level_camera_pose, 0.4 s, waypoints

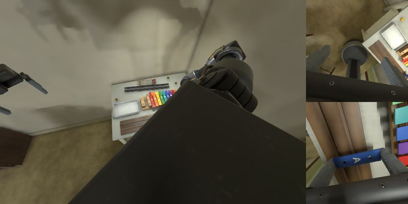R 202 752 420, 0 100 -1, -24 1 97, 93. L -473 315 209, 0 100 0, 66 0 75, 110. Base. Head -49 57. Camera 819, 0 84 54, 100 0 0
R550688355500600499476501597093 L382579302500600500566500575110 B500500500 E500500

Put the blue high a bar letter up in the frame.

R580685381500600500476500597087 E501500
